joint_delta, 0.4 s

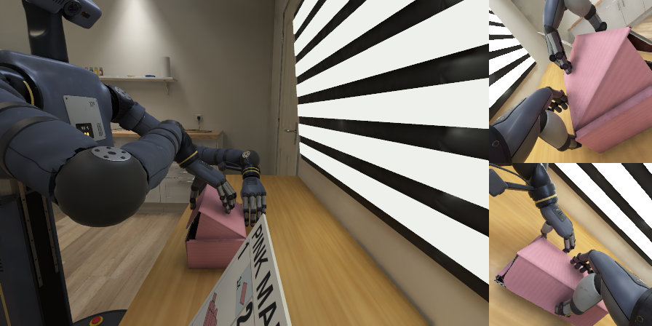R joints 69 24 -85 123 37 -98 88, 439 -12 121, -4 0 -100, 100 6 -4, 85, tips 15 -1 124, 21 102 125, 4 96 125, -13 93 122, -27 93 108. L joints 46 30 -51 79 95 -64 -62, 545 59 47, 1 -26 -97, -4 97 -26, 62, tips 15 -9 124, 21 -86 125, 4 -86 125, -13 -86 122, -27 -88 109. Torso joints 656. Base. Camera 523 -605 376, 1 98 -22, 100 -1 2

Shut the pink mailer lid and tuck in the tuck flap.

R496499493489484511496486t501504500i500500500m500500500r500500500l500501500 L500499500498501499498501t500500500i500501500m500500499r500500500l500500500 B500500500
